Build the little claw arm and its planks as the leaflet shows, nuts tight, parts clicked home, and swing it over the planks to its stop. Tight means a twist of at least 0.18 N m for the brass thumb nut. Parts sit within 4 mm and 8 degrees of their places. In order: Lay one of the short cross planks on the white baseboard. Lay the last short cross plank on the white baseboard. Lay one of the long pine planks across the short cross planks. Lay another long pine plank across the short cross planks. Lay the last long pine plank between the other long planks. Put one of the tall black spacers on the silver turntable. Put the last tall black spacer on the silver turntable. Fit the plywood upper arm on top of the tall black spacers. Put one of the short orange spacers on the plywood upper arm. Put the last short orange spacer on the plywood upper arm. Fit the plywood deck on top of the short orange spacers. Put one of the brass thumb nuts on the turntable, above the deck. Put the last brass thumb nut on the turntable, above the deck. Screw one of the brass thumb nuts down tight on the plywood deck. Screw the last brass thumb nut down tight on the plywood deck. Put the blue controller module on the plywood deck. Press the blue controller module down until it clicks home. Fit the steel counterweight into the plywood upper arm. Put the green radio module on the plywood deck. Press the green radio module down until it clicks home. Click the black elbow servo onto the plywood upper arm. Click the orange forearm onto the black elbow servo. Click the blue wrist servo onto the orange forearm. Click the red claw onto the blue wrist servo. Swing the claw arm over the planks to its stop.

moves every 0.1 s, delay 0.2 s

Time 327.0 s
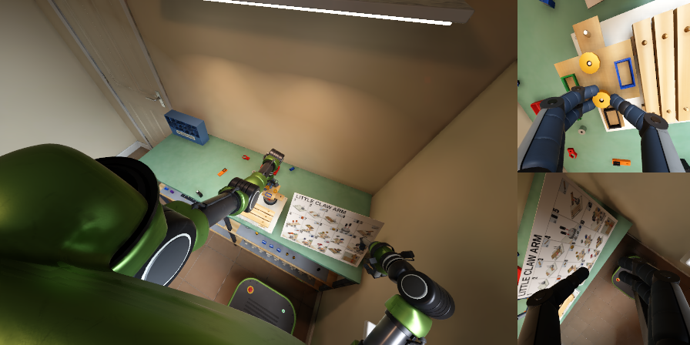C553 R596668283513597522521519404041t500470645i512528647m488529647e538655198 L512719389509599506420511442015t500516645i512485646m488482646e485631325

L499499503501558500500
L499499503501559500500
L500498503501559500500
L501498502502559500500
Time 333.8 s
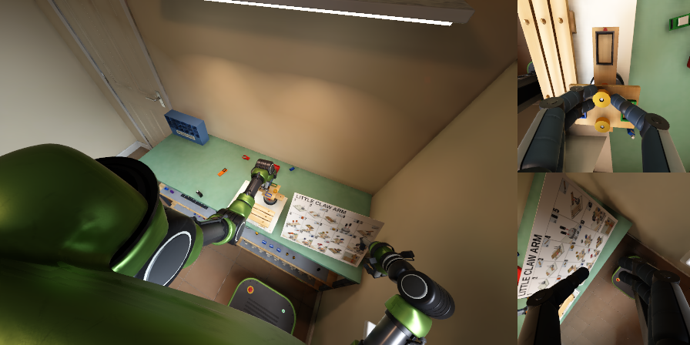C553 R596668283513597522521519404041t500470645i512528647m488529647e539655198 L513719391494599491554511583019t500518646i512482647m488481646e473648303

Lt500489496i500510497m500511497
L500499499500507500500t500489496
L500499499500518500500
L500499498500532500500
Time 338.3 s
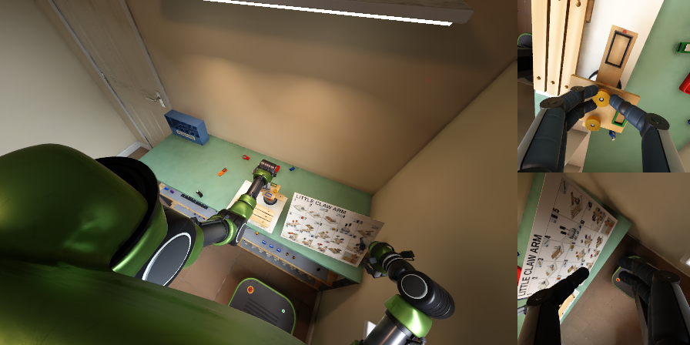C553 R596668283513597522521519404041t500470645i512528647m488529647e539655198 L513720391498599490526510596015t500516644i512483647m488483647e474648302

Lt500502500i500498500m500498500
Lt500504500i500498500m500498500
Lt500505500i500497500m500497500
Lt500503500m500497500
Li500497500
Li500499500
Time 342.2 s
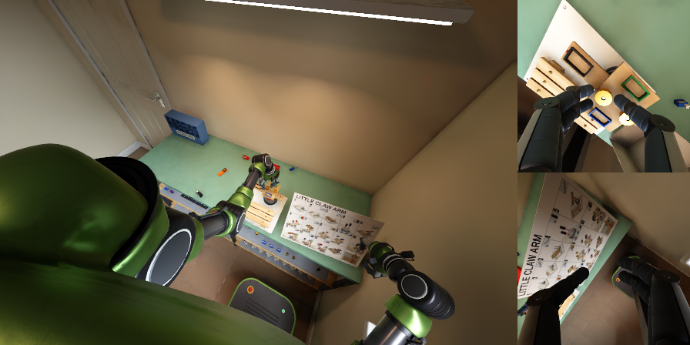C553 R596668283513597522521519404041t500470645i512528647m488529647e539655198 L514718391488599496596512526029t500523645i512478647m488478647e473645309

L500504500501453499500t500496500i500505499m500505499
L500504500501471499500i500506499m500506499
L500502499501486500500t500495500i500506500m500506500
Lt500495500i500505500m500500501
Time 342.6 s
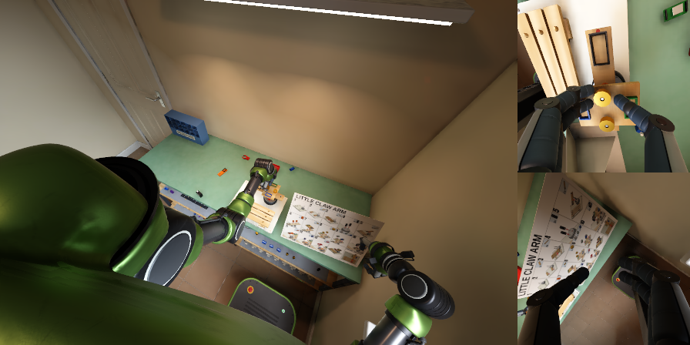C553 R596668283513597522521519404041t500470645i512528647m488529647e539655198 L513719391494599491558511581023t500521645i512481646m488480646e473648303

Lt500496500i500504500m500499500
L500500499t500498500i500500499
Lt500492497i500507498m500510497
Lt500485493i500513495m500515495
L500500499500502500500
L500499499500510500500t500485493i500514495m500515495
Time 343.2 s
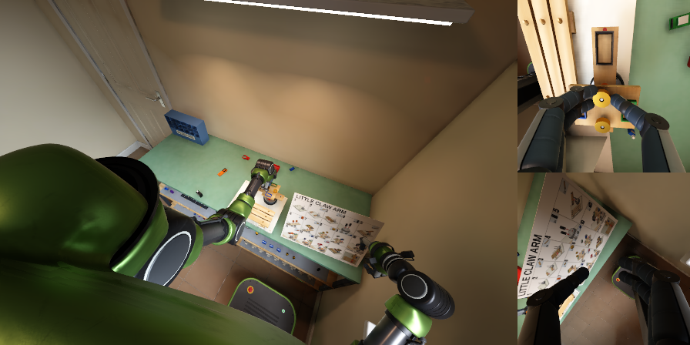C553 R596668283513597522521519404041t500470645i512528647m488529647e539655198 L513720391494599491555511583017t500516645i512484646m488481647e473648303

L500499498500522500500t500485493
L500499498500537500500t500484493i500514494m500516494
L501499498500549500500
L501499497500555500500t500482492i500515494m500516494
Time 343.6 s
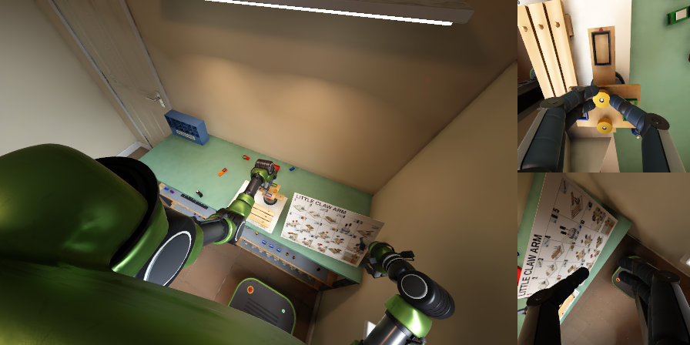C553 R596668283513597522521519404041t500470645i512528647m488529647e539655198 L513720391493599492567511574015t500516644i512485646m488482646e473648304

L501499497500557499500t500480491i500515494m500517494
L500499497500550499500i500516493m500518493
L500499498500542499500t500480490
L499499498500535500500t500479490
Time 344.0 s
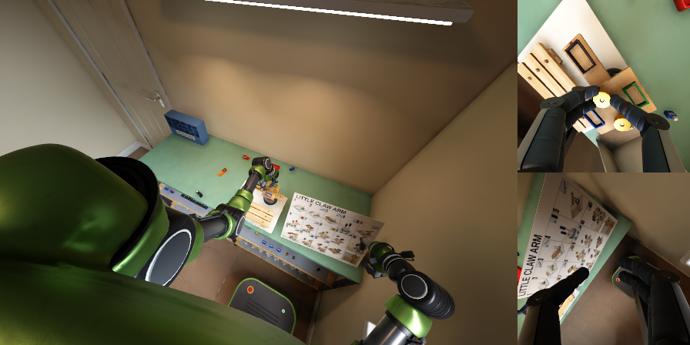C553 R596668283513597522521519404041t500470645i512528647m488529647e539655197 L514720390489599497595511528015t500516644i512485646m488483646e473646307

L499499498500533500500
L499499498500532500500i500517493m500519492
L499499498499532500500t500478489
L498499498499532500500
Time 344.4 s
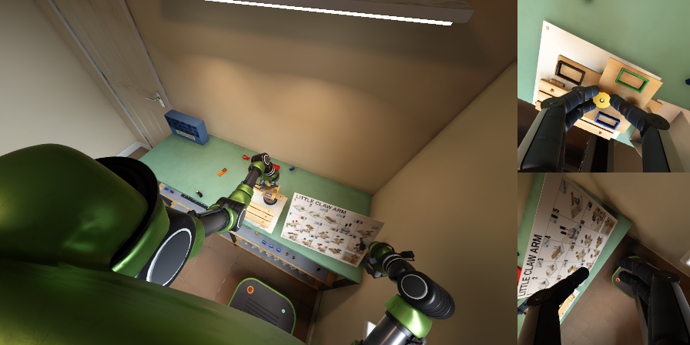C553 R596668283513597522521519404041t500470645i512528647m488529647e538655198 L514720390489599503597511477014t500516644i512486646m488483646e474642314

L498499498500532500500
L498499498500532500500
L498499498500532500500
L498499498500532500500
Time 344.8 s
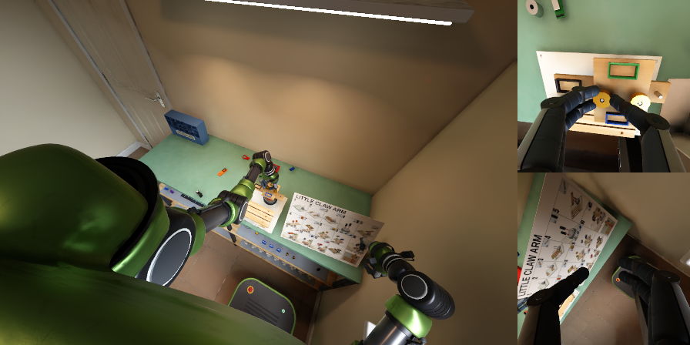C553 R596668283513597522521519404041t500470645i512528647m488529647e538655197 L514720390491599506581511442014t500516644i512486646m488483646e476639318

L498499498500532500500
L497499499500532501500
L497498499500532501500
L497498499500532501500
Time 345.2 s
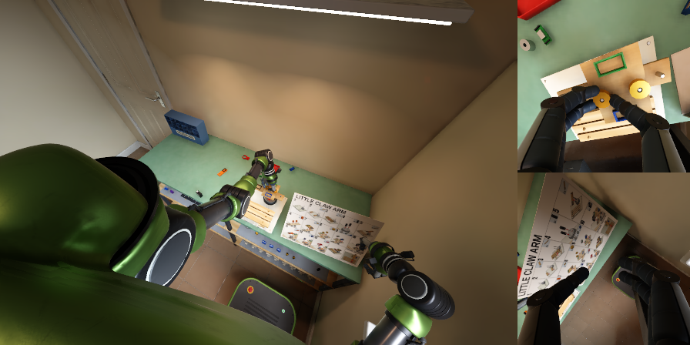C553 R596668283513597522521519404041t500470645i512528647m488529647e538655198 L513720389495599509553511416014t500516644i512486646m488483646e478635323

L497499499500532500500
L497499499500532500500
L497498499500532500500
L497498500500532501500
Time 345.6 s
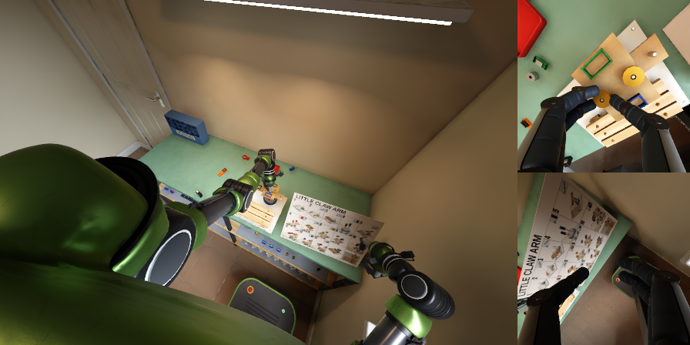C553 R596668283513597522521519404041t500470645i512528647m488529647e538655198 L513720389498599511518511402014t500516644i512485646m488483646e481631326

L497499500500532501500
L497499500500532501500
L497499500501532500500
L497498500501532500500
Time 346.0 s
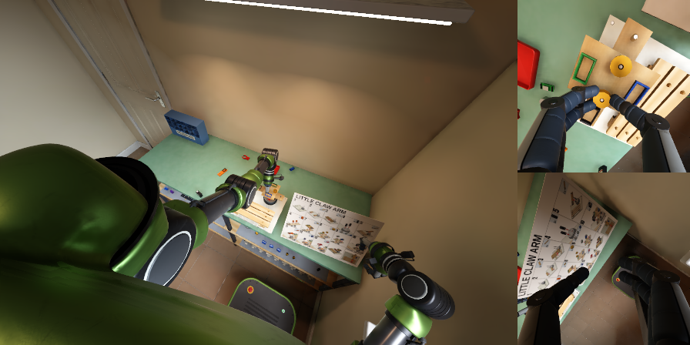C553 R596668283513597522521519404041t500470645i512528647m488529647e538655198 L513720389502599510480510403014t500516644i512485646m488483646e484629328

L497498501501532500500
L497499501501532501500
L497499501501531501500
L497498501501525501500
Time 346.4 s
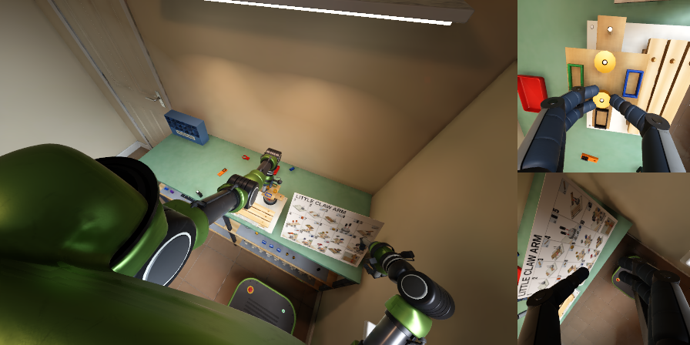C553 R596668283513597522521519404041t500470645i512528647m488529647e538655198 L513720389507599508445511417014t500516644i512485646m488483646e485629326

L497498502501519501500
L497498503501514500500t500480490m500521491
L497498503501512500500
L497498503501511500500
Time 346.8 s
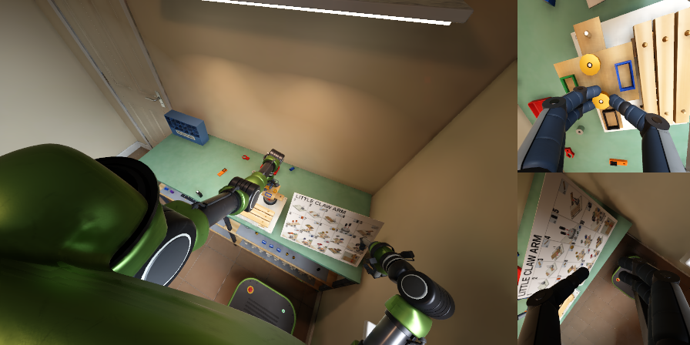C553 R596668283513597522521519404041t500470645i512528647m488529647e538655198 L512720389508599506424510436013t500515644i512488645m488482646e485631325

L498498503501511500500
L498498503501511500500
L498498503501511500500
L498498502501510500500
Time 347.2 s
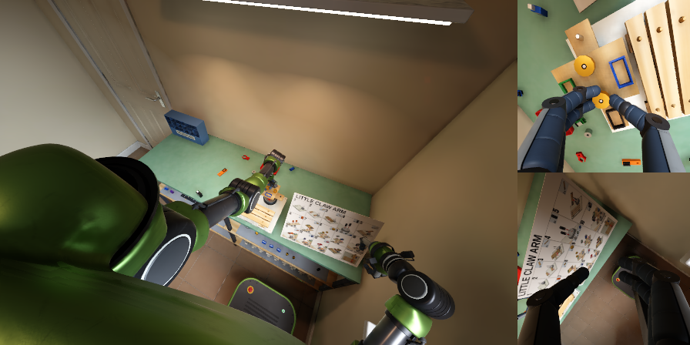C553 R596668283513597522521519404041t500470645i512528647m488529647e538655198 L512720389509599505416510446013t500515644i512487646m488483646e486631324

L499498502501510500500
L499498501501510500500t500480491i500518492
L499498501501510500500
L499498501501507500500
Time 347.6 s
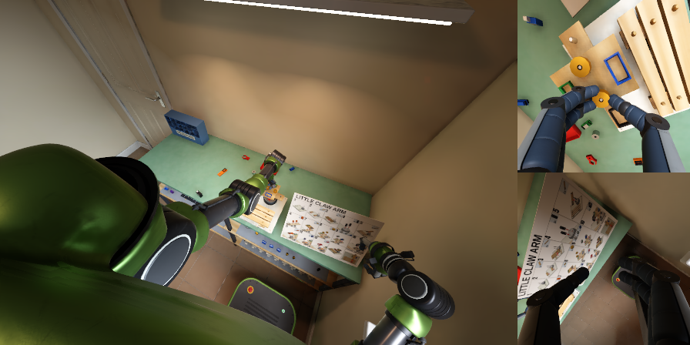C553 R596668283513597522521519404041t500470645i512528647m488529647e538655198 L512720389509600503410510457013t500515643i512485646m488484646e486632322

hold
hold
Li500520491m500518492
hold
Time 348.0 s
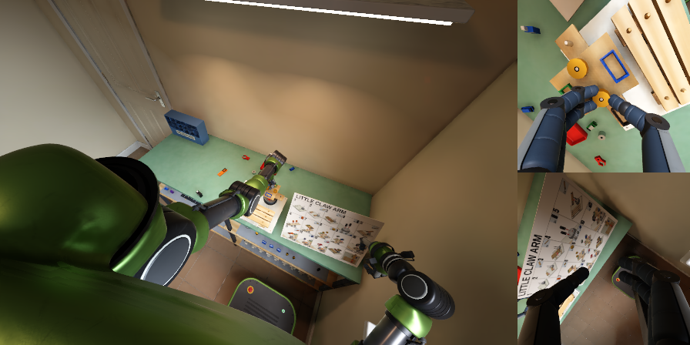C553 R596668283513597522521519404041t500470645i512528647m488529647e538655198 L512720390509600503407510464013t500515643i512485646m488484646e486633322

L499499500501502499500
L499499501501511499500
L499499501501522499500
L499499501501529500500
L500499501501532500500
L500498500501533500500
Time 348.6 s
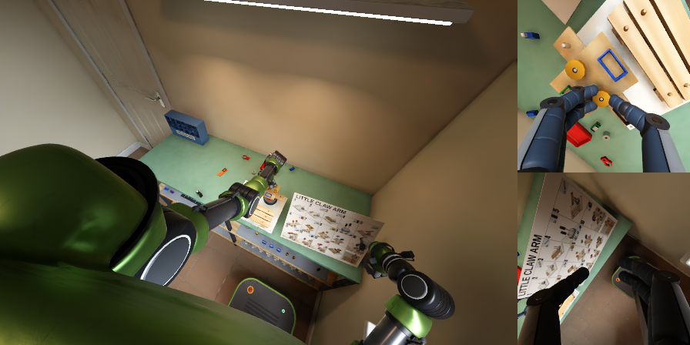C553 R596668283513597522521519404041t500470645i512528647m488529647e538655198 L512720390511599502403511478013t500515643i512484646m488485646e485635319

L500498500500532500500
L500499500500526500500
L500499499501519500500t500481491i500522490m500516493
L500499499500500500500
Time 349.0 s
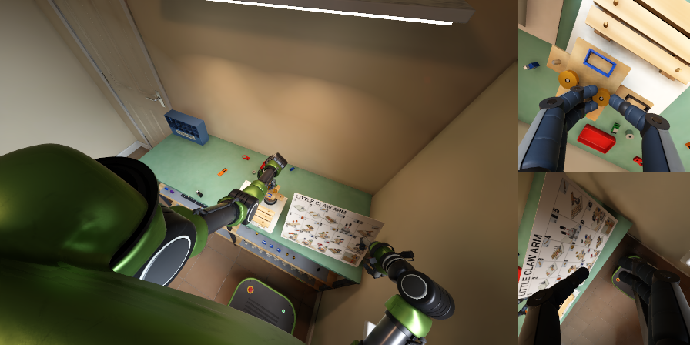C553 R596668283513597522521519404041t500470645i512528647m488529647e539655197 L512720390511599498402511515013t500515644i512483646m488486646e484638315

hold
Li500524489m500513494
hold
hold
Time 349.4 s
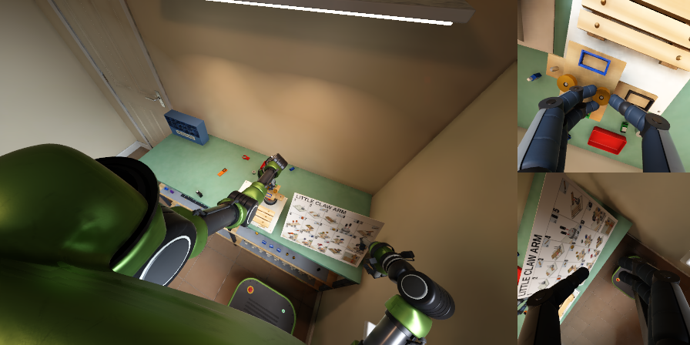C553 R596668283513597522521519404041t500470645i512528647m488529647e538655197 L512720391510599497402511519013t500515644i512482647m488487645e484638315

Lt500481492i500523490
L499499497t500491497i500512496m500506498
L500498496501502500500t500501500i500500501m500499500
L500496496501512499500t500502500i500498500m500498500
L500494497500525498500t500502500i500497500m500498500
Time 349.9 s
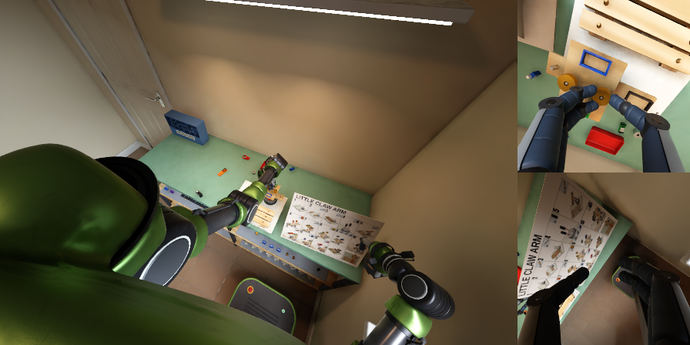C553 R596668283513597522521519404041t500470645i512528647m488529647e538655197 L512720390510599498402510519015t500516644i512482647m488486646e484638315

L499494498499541497500t500502499i500496499m500497499
L499496500498553496500t500505500i500495500m500493500
L500498501498559497500t500507501
L501499501499561499500t500505501m500494501
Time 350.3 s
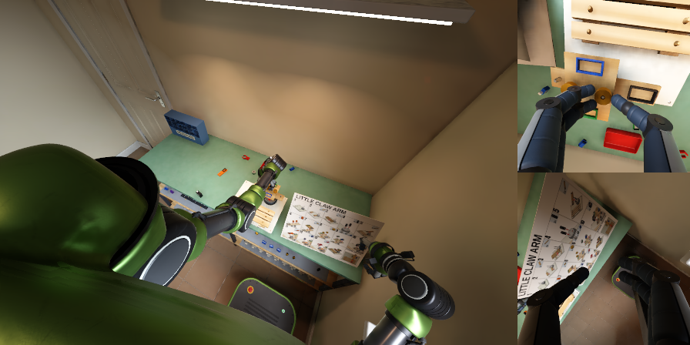C553 R596668283513597522521519404041t500470645i512528647m488529647e538655198 L512718390511599492418514555023t500520644i512478647m488482646e481643310

L501499501502562500500
L501499500504561501500t500501501i500499500m500498501
L501496499505554500500
L501492499504543500500m500499500
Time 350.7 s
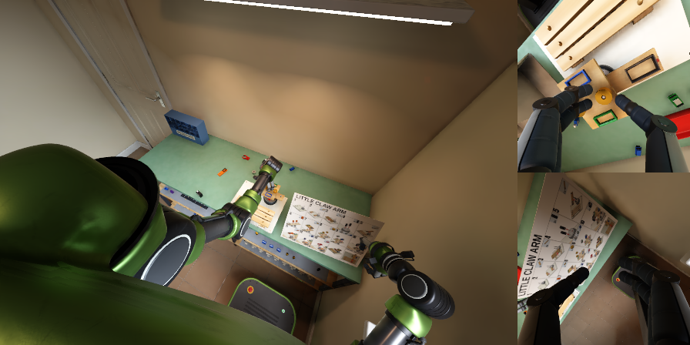C553 R596668283513597522521519404041t500470645i512528647m488529647e539655198 L513718390503599486476515596032t500525645i512476647m488476647e477646305

L500487499503527500500
L499483500
L499486499
hold
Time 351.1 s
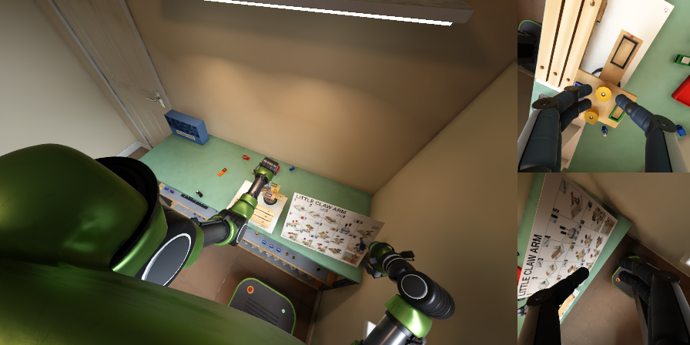C553 R596668283513597522521519404041t500470645i512528647m488529647e539655198 L513715391498599490515511598033t500526646i512475647m488475647e474649302

hold
hold
hold
L499500499500493499500
L499502499500486499500
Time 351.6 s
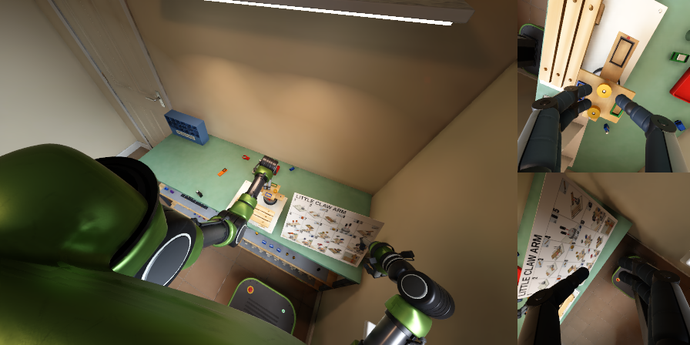C553 R596668283513597522521519404041t500470645i512528647m488529647e539655198 L513713391498599490516511598033t500526646i512475647m488475647e474649301

L499503499500480500500
L499503500500478500500
L499503500500478500500
L499504500500478500500
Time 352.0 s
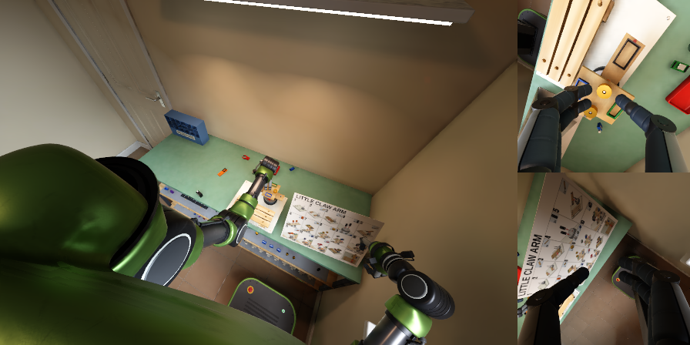C553 R596668283513597522521519404041t500470645i512528647m488529647e539655198 L513714391501599489496511599033t500526646i512475647m488475647e475648302

L499503499500478500500
L499503499501478500500
L499503499501478500500
L499504499500479500500t500499500i500501500
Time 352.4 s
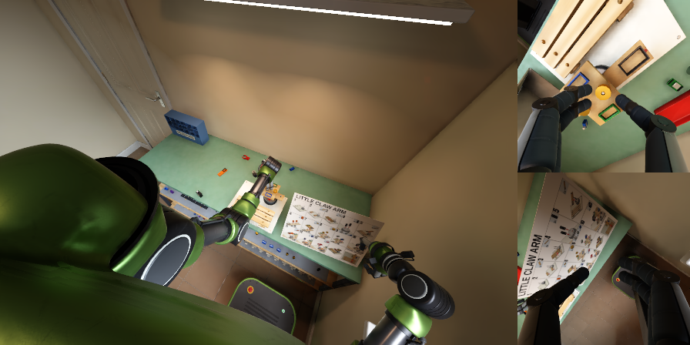C553 R596668283513597522521519404041t500470645i512528647m488529647e539655198 L513715391504599490470511595033t500526646i512475647m488475647e476647303

L499507499500485500500m500501500
L499510499
L500510499
L500507499
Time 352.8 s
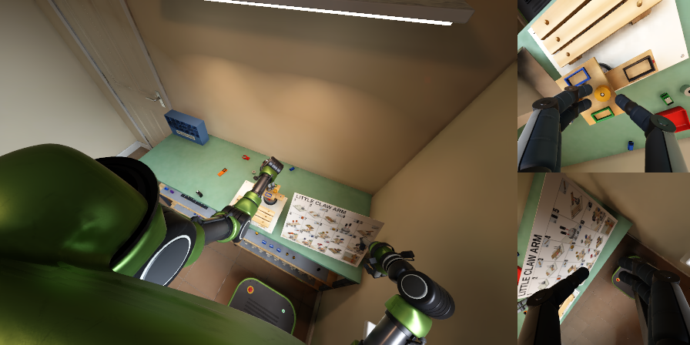C553 R596668283513597522521519404041t500470645i512528647m488529647e539655198 L513718391506599491452511587032t500525646i512476647m488476647e478646305

hold
hold
hold
Lt500494500i500506500m500505500
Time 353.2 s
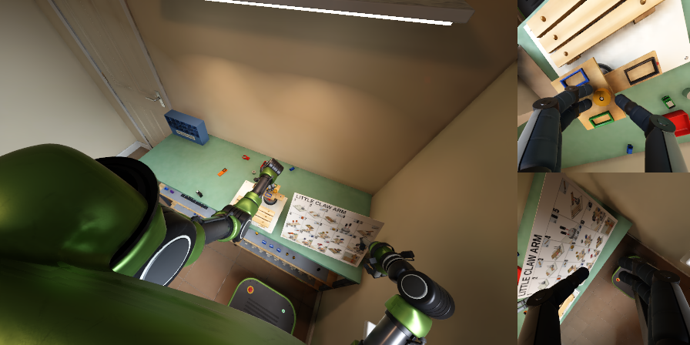C553 R596668283513597522521519404041t500470645i512528647m488529647e539655198 L513720391506599491452510587031t500525646i512476647m488476647e478646305

hold
Lt500494500i500506500m500505500
Lt500494500i500506500m500505500
Lt500499500i500503500m500505500
Lt500498499i500502499m500501500
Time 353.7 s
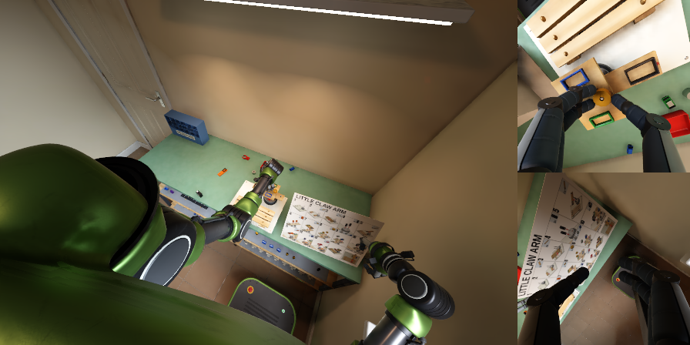C553 R596668283513597522521519404041t500470645i512528647m488529647e539655198 L513720391506599491452510587020t500519646i512482647m488482647e478646305

Lt500489495i500509496m500507497
Lt500480491i500515494m500513495
Lm500513495
Lt500478490i500516494m500515494
L500499499500502500500t500477489i500518493m500517493
L500499500500506500500t500477489i500520492m500519492
L500499499500509500500
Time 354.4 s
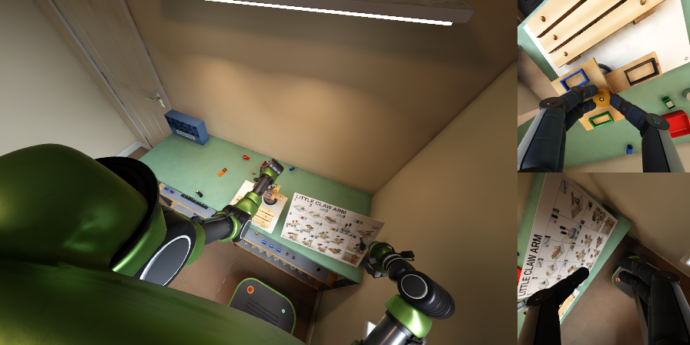C553 R596668283513597522521519404041t500470645i512528647m488529647e539655198 L513720391506599491452510587016t500516644i512483647m488483646e478646305

L500499499500510500500i500521491
L500499499500510500500
L500499499500510500500
L500499499500510500500
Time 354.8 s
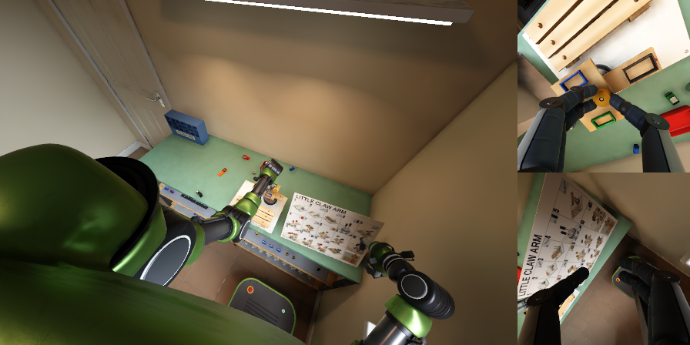C553 R596668283513597522521519404041t500470645i512528647m488529647e539655198 L513720391504599491462510592015t500516644i512483647m488484646e477647305

L499499499500511500500t500480491i500519492m500515494
L499499499500511500500t500483493i500518493m500512495
L499499499500511500500t500484493i500517493
L499499499500510500500t500482492i500520492m500513495
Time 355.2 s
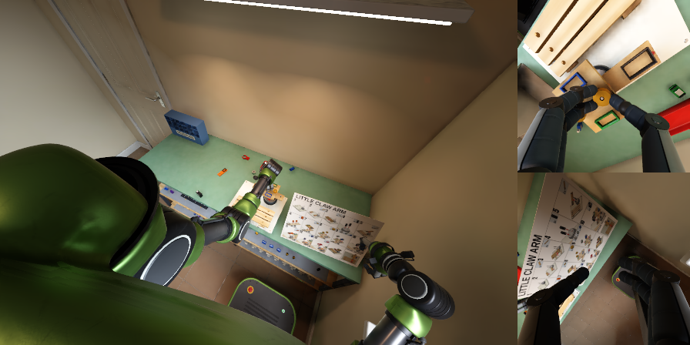C553 R596668283513597522521519404041t500470645i512528647m488529647e538655198 L513720391503599490474510596014t500515644i512482647m488485646e477647304

L499499500500510500500t500479490i500521491m500515494
L499499499500510500500t500478490i500522491
L499498499500510500500m500516493
L499498499500510500500t500479490i500522490
